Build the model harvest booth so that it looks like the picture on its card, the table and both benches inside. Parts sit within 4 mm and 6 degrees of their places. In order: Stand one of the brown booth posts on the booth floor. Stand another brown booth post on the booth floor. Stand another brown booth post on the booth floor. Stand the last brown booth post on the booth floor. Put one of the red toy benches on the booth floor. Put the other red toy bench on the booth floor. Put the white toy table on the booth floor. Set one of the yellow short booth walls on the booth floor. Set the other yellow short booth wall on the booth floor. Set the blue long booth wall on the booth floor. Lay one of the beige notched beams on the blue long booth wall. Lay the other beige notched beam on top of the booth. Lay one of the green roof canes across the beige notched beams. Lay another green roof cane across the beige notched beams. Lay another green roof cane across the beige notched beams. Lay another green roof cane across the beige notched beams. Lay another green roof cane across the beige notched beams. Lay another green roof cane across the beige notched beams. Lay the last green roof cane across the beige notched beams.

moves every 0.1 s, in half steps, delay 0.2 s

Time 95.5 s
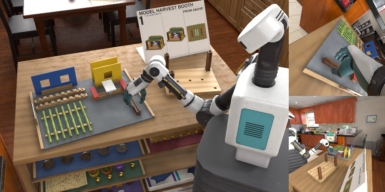C539 R485753548496599510407500463035t515522624i521572625m504573625r488573622l472575609e566743516

hold
hold
R502494497
hold
hold
R501496498
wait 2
R500500497
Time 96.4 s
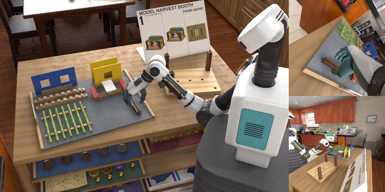C539 R485753548496599510407500463035t515522624i521572625m504573625r488573622l472575609e566742516

R500502497500498500500
R500506497
R500508500
R501508498
R501508498
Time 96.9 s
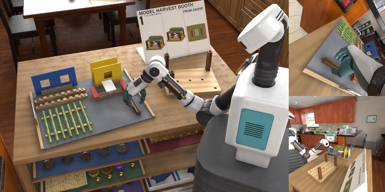C539 R485755548496599510407500462035t515522624i521572625m504573625r488573622l472575609e567743516

R500508497
R500508497
R501510496
R502510497
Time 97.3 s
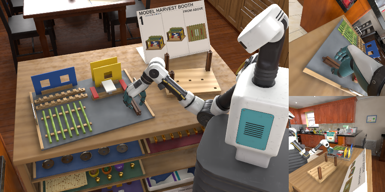C539 R485757548496599510407500462035t515522624i521572625m504573625r488573622l472575609e567743516

R502508497
R502506497
R501506496
R501504496
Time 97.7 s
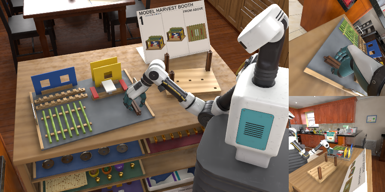C539 R485759548496599510407500462035t515522624i521572625m504573625r488573622l472575609e568744515

hold
R501498498
hold
hold
